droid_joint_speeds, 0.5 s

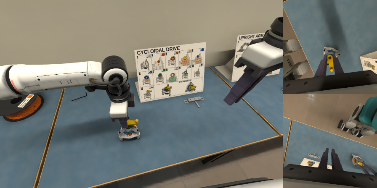R joints 103 74 -77 125 109 -109 41, 329 -311 303, 0 0 -100, -25 97 0, 13. L joints 86 17 -93 102 -94 86 -12, 398 20 129, 0 0 -100, 99 -12 0, 23. Torso joints 385. Base. Head -9 48. Camera 148 -12 572, 66 -10 -74, -15 -99 0

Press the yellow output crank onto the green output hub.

[0.00, 0.00, 0.00, 0.00, 0.00, 0.00, 0.00, 0.90, -0.05, -0.03, -0.03, -0.03, -0.05, -0.04, 0.14, 1.00, 0.000, 0.000, 0.000, 0.000, 0.00, 0.00]
